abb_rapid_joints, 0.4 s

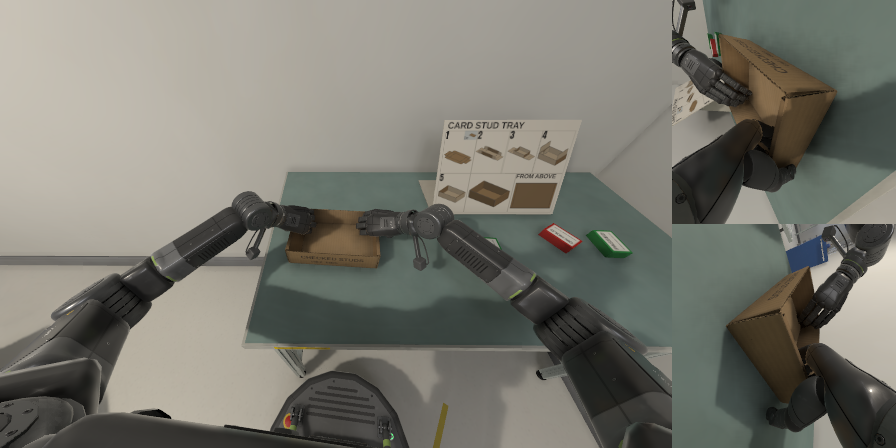R joints 50 31 -58 88 67 -45 -63, 559 -61 19, 56 6 -83, -4 100 4, 56, tips 15 11 124, 21 82 126, 4 82 126, -12 83 121, -28 84 109. L joints 43 42 -49 99 51 -55 -65, 556 188 30, 67 22 -71, -3 96 27, 23, tips 18 -37 124, 21 -79 127, 3 -72 125, -14 -62 119, -28 -78 109. Torso joints 282. Base. Head 6 46. Camera 93 10 571, 66 8 -75, 11 -99 0
T_ROB_R: MoveAbsJ [50.0,31.4,-57.8,88.4,66.9,-45.1,-62.8], vmax, fine, tool0;
T_ROB_R: g_MoveTo 56.1;
T_ROB_R: Set_thumb [15.2,11.1,124.3];
T_ROB_R: Set_index [21.0,81.9,125.8];
T_ROB_R: Set_middle [4.4,82.4,125.6];
T_ROB_R: Set_ring [-12.5,83.1,121.4];
T_ROB_R: Set_little [-27.6,84.5,109.2];
T_ROB_L: MoveAbsJ [43.4,41.8,-49.0,99.2,51.3,-55.2,-64.7], vmax, fine, tool0;
T_ROB_L: g_MoveTo 23.0;
T_ROB_L: Set_thumb [18.0,-37.4,124.0];
T_ROB_L: Set_index [21.3,-79.3,126.6];
T_ROB_L: Set_middle [3.5,-71.5,125.2];
T_ROB_L: Set_ring [-13.5,-62.0,118.6];
T_ROB_L: Set_little [-28.1,-78.2,109.4];
Set_torso [282.3];
Set_base [0.0,0.0,0.0];
Set_head [6.3,45.7];

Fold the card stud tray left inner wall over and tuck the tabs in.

T_ROB_R: MoveAbsJ [49.9,31.1,-58.9,87.4,65.8,-46.1,-62.8], vmax, fine, tool0;
T_ROB_R: g_MoveTo 53.1;
T_ROB_R: Set_thumb [15.3,11.6,124.3];
T_ROB_R: Set_index [26.0,76.0,125.8];
T_ROB_R: Set_middle [4.4,83.0,125.6];
T_ROB_R: Set_ring [-12.4,84.0,121.7];
T_ROB_R: Set_little [-28.1,84.0,109.2];
T_ROB_L: MoveAbsJ [43.5,41.6,-49.1,99.0,51.1,-55.4,-64.6], vmax, fine, tool0;
T_ROB_L: g_MoveTo 7.0;
T_ROB_L: Set_thumb [16.1,-64.1,114.3];
T_ROB_L: Set_index [21.7,-72.1,126.4];
T_ROB_L: Set_middle [4.5,-58.5,120.2];
T_ROB_L: Set_ring [-11.3,-48.2,111.3];
T_ROB_L: Set_little [-27.7,-78.5,109.4];
